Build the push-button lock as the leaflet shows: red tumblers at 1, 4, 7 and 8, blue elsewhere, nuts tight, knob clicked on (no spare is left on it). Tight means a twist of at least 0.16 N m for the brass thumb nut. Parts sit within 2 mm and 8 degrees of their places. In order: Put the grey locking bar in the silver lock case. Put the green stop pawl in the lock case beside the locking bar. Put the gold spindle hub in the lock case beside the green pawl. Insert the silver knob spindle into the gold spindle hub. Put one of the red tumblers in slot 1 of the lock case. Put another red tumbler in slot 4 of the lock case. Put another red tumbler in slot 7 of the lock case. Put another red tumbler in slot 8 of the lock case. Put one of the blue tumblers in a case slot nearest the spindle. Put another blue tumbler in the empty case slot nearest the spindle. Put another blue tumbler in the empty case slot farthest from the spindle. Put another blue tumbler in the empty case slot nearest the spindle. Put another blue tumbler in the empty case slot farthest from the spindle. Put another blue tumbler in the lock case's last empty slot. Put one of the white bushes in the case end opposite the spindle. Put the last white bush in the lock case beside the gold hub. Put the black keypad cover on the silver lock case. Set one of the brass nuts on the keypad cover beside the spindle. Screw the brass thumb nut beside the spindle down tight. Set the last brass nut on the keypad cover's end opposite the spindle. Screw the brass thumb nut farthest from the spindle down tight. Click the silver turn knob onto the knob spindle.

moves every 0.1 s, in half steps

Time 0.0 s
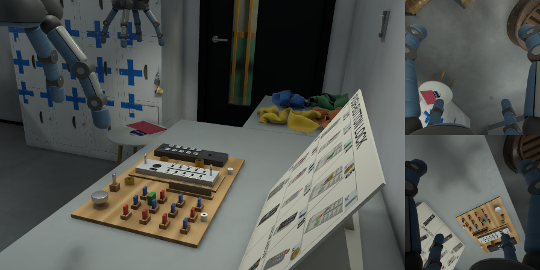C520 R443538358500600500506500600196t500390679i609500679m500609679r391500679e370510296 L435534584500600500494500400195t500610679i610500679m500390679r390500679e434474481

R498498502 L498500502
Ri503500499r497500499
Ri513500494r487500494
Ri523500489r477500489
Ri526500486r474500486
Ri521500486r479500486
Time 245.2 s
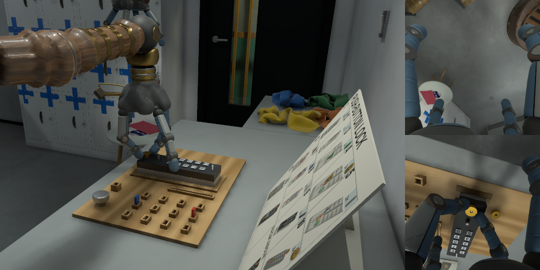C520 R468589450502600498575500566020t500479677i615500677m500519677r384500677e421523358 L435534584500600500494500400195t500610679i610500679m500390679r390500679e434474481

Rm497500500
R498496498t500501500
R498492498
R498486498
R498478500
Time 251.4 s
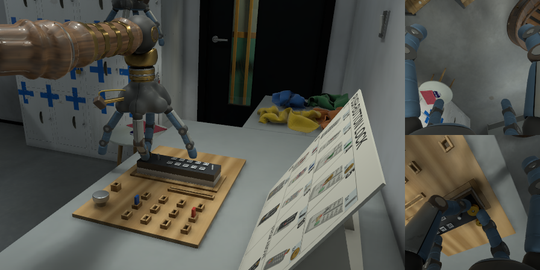C520 R469589450503600499511500599015t500482677i615500677m507517677r385500677e422518356 L435534584500600500494500400195t500610679i610500679m500390679r390500679e434474481

Rt502515491
Rt502516490m486476484
R502500498500502500500t502518489m488474482
R504500499500512500500t502519488m489472481
R504498499500522498500t502520488m489471480e500502502
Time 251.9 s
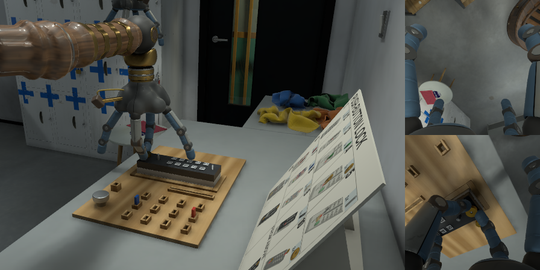C520 R468589450503600499517501599013t500483677i615500677m504516677r385500677e422519356 L435534584500600500494500400195t500610679i610500679m500390679r390500679e434474481

R504498499500528498500t502520488m488471480
R505498497500528498500t502520487
Rt502519488m486472480
R505498497502506498500t502519487
Rt503519488m485472480
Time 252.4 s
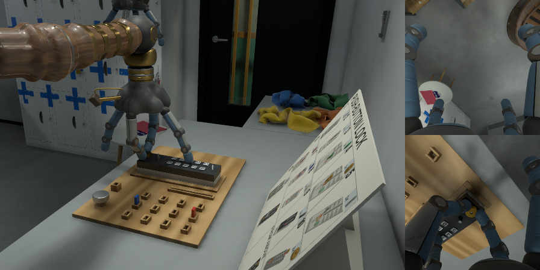C520 R468590450503600499531500595012t500484677i615500677m505515676r385500677e422520357 L435534584500600500494500400195t500610679i610500679m500390679r390500679e434474481

Rt503519488
Rt502514491m492477485
Rt501505497m496492496
Rt500499500m500501500
Rt500499500
Rt500499500m498502500
hold
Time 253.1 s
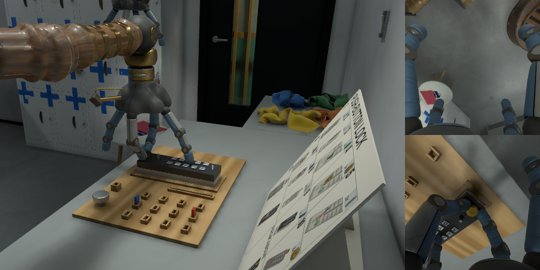C520 R468589450503600499532500595017t500481677i615500677m508518677r385500677e422520356 L435534584500600500494500400195t500610679i610500679m500390679r390500679e434474481

hold
Rm497500500
Rm497499499
Rt500500499m497499499
hold
Rt500497499m497501499
Rt500497500
hold
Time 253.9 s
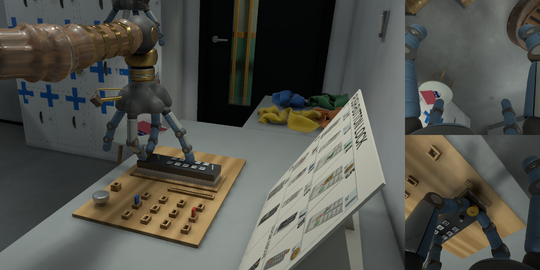C520 R469590450503600499532500595023t500478676i615500677m503520676r385500677e422520356 L435534584500600500494500400195t500610679i610500679m500390679r390500679e434474481

R498498500t500500501
Rt500501500m501500500
hold
Rt500501500m502500500
Rt500498502i531500480m496503502r469500480
R498496500t500499500i529500482m496500500r471500481
R498494500500498500500t500504498i516500490m496492496r484500489
R498494500500488500500t500510495i495500503m499485492r506500504
